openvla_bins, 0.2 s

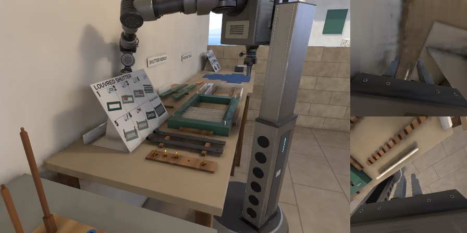R 534 -307 1552, 1 93 36, 66 -28 69, 15. L -283 -99 1176, -15 98 15, 93 19 -30, 46. Base. Camera 446, 0 -93 -37

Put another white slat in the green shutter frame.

128 128 128 128 128 128 34 120 136 108 128 128 128 106 128 128 128
